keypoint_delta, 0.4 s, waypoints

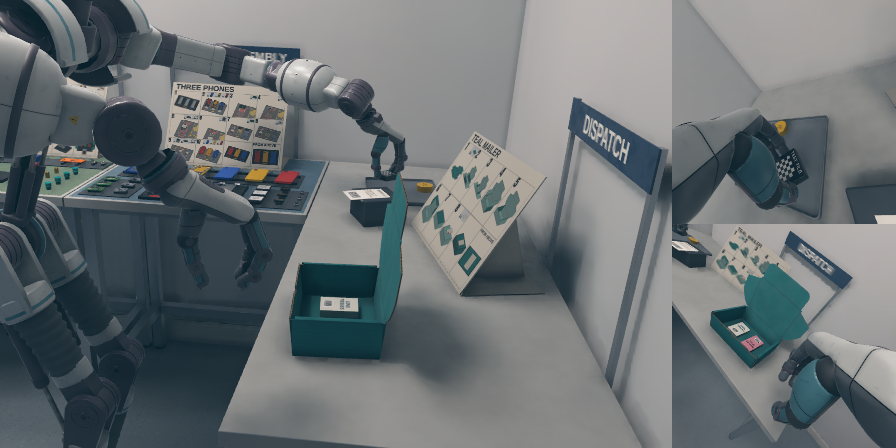R -151 397 818, 0 100 0, 96 0 27, 36, tips 21 30 153, 30 86 154, 6 86 154. L 175 501 1784, 1 100 0, -80 1 -60, 48, tips 22 -22 153, 30 -90 155, 5 -91 154. Base. Camera 1447, 1 36 93, 100 -4 0

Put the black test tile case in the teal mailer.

R500501500495499498504499501t500500500m500500500 L473456436506499516492500482t502479496i500514497m500508498
